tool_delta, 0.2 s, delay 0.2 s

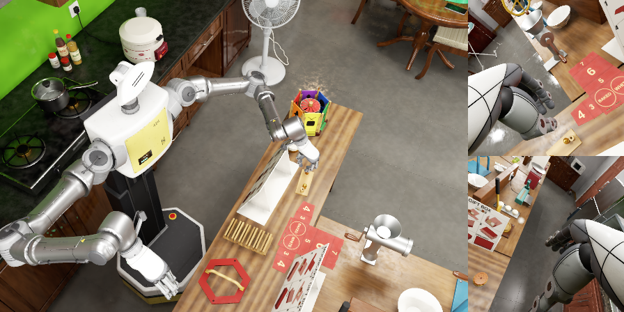R -209 1255 489, 0 100 0, 80 0 -60, 104, tips 9 -10 133, 25 112 135, 6 113 135, -11 113 131. L 328 1568 1120, -8 99 11, -86 -13 49, 14, tips 16 -36 134, 26 -66 135, 6 -65 135, -11 -43 71. Base. Camera 1898, 1 80 60, 100 -1 0

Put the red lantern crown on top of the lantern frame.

R500500500t500500500i500500500m500500500r500500500 L500500500500500500501t500500500r500500500 B498500357
